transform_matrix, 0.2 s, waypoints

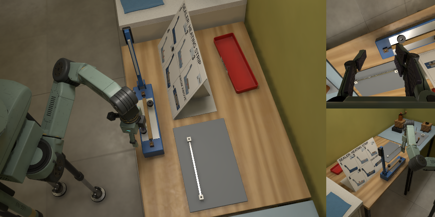R 546 170 178, 0 -1 -100, 0 100 -1, 62. Base. Camera 891 -338 1351, -20 46 -86, 97 21 -12
matrix: -1.000 0.004 0.001 0.546 0.004 1.000 -0.008 0.170 -0.001 -0.008 -1.000 0.178; gripper: 0.062
base: 0.000 0.000 0.000

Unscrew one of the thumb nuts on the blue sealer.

matrix: -1.000 0.004 0.006 0.539 0.004 1.000 0.000 0.206 -0.006 0.000 -1.000 0.166; gripper: 0.053
